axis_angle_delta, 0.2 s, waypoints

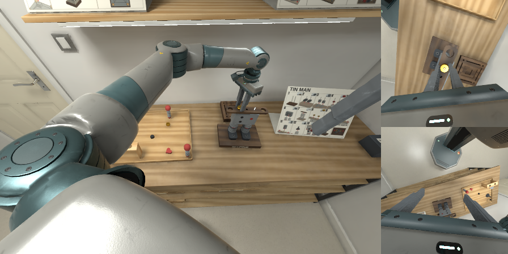R 410 -108 1360, -4 19 -98, -26 95 20, 128. L 739 177 1034, 0 0 -100, 45 89 0, 27. Base. Head 36 51. Camera 119 45 1582, 50 37 -78, 59 -81 0

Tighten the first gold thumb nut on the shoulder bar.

right position: 0.0 0.0 0.0
left position: 0.0 0.0 0.0; rotation: 0.00 0.00 1.00 28.2; gripper: 4.2
base: 0.0 0.0 0.0
